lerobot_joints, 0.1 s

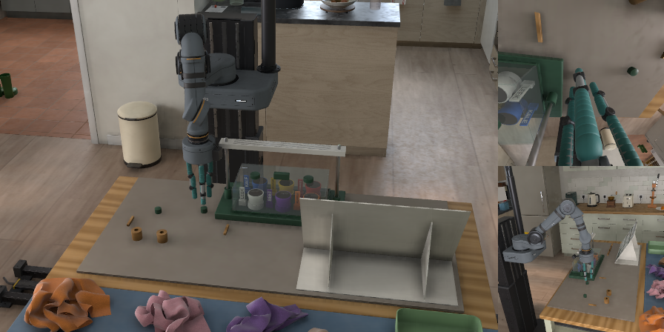R joints 16 -33 43 121 -4 19 -39, 515 48 72, 0 0 -100, 77 -64 -1, 38. Torso joints 879. Base. Camera 2205 545 1141, -86 -17 -48, -19 98 -2
{"j1.pos": 16.5, "j2.pos": -33.1, "j3.pos": 43.0, "j4.pos": 121.1, "j5.pos": -3.8, "j6.pos": 18.6, "j7.pos": -39.2, "grip.pos": 30, "t1.pos": 878.5, "forward.pos": 0.0, "left.pos": 0.0, "turn_left.pos": 0.0}

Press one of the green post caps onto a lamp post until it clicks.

{"j1.pos": 16.6, "j2.pos": -33.3, "j3.pos": 44.2, "j4.pos": 121.2, "j5.pos": -3.2, "j6.pos": 16.7, "j7.pos": -38.8, "grip.pos": 30, "t1.pos": 878.5, "forward.pos": 0.0, "left.pos": 0.2, "turn_left.pos": 0.0}
